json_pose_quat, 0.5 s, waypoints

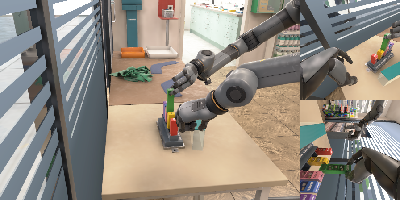R 685 -15 196, 84 14 -53, 2 96 28, 6, tips 16 30 123, 25 62 124, 6 45 63, -14 43 56. L 654 223 172, -9 -42 -90, -98 20 1, 28, tips 17 -16 123, 26 -77 125, 6 -44 75, -13 -40 66. Base. Camera 807 884 552, -4 -91 -40, -100 4 1
{"right": {"position": [0.685, -0.015, 0.196], "rotation": [0.471, 0.079, 0.871, 0.120], "gripper": 0.006, "thumb": [0.016, 0.030, 0.123], "index": [0.025, 0.062, 0.124], "middle": [0.006, 0.045, 0.063], "ring": [-0.014, 0.043, 0.056]}, "left": {"position": [0.654, 0.223, 0.172], "rotation": [0.172, 0.619, -0.754, 0.135], "gripper": 0.028, "thumb": [0.017, -0.016, 0.123], "index": [0.026, -0.077, 0.125], "middle": [0.006, -0.044, 0.075], "ring": [-0.013, -0.040, 0.066]}, "base": [0.000, 0.000, 0.000]}

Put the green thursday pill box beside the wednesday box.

{"right": {"position": [0.685, -0.013, 0.182], "gripper": 0.000, "thumb": [0.019, 0.044, 0.119], "index": [0.024, 0.047, 0.119], "ring": [-0.013, 0.043, 0.056]}, "left": {"index": [0.027, -0.077, 0.125]}}
